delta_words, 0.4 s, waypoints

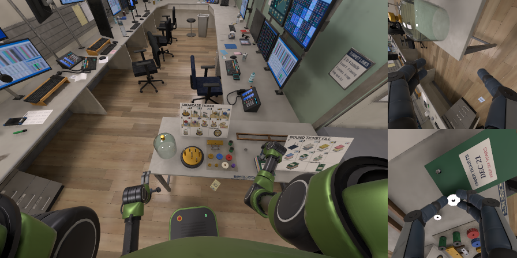R 506 908 403, -2 100 -4, -40 -4 -92, 14, tips 0 -16 144, 12 15 145, -12 15 146. L -269 813 198, -13 71 69, 13 70 -70, 98, tips 0 58 145, 12 -57 146, -12 -57 147. Base. Camera 989, 0 81 59, 100 0 0

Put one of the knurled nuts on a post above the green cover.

R up 1 ccw 9 open 4t500497500i500503500m500502500 L open 1t500500500i500499500m500500500 B500500500
